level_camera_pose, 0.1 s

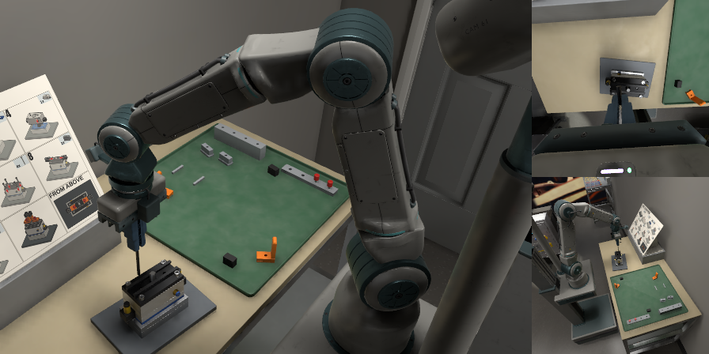R -166 708 700, 0 100 0, 55 0 83, 4. Base. Camera 922, 5 62 79, 100 -8 0
R458677425500600500555500583004 B500500500

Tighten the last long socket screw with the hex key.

R463677426500600500510500600000
